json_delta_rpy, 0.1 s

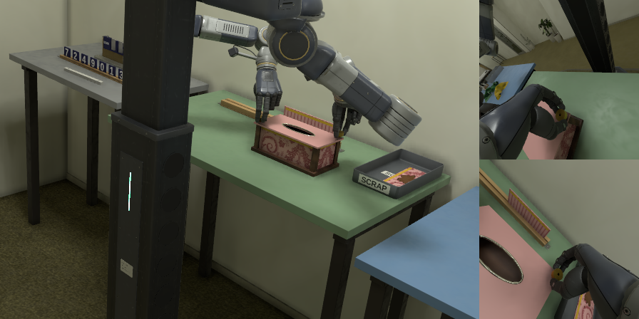R 509 -105 111, -1 1 -100, 98 22 -1, 18, tips 17 31 124, 24 64 125, 6 65 125, -10 43 56, -22 41 51. L 404 112 112, -1 -1 -100, 65 76 -1, 18, tips 15 -31 124, 24 -64 125, 6 -64 125, -10 -43 56, -22 -42 51. Base. Camera -1059 -1070 764, 70 60 -39, 68 -73 10

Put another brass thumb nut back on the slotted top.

{"right": {"position": {"x": 0.1, "y": 0.6, "z": 0.3}, "rotation": {"roll": 0.0, "pitch": 0.0, "yaw": -4.6}, "grip": 0.03, "thumb": {"thumb_x": -0.3, "thumb_y": -5.6, "thumb_z": 2.0}, "index": {"index_x": 0.6, "index_y": 2.7, "index_z": 1.0}, "middle": {"middle_x": 0.1, "middle_y": 3.9, "middle_z": 1.6}}, "left": {"position": {"x": 0.9, "y": -0.4, "z": -0.1}, "rotation": {"roll": -0.2, "pitch": 0.0, "yaw": -4.5}, "grip": 0.04, "thumb": {"thumb_x": -0.9, "thumb_y": 6.6, "thumb_z": 2.4}, "index": {"index_x": 1.3, "index_y": -3.6, "index_z": 1.1}, "middle": {"middle_x": -0.1, "middle_y": -2.9, "middle_z": 1.2}}}
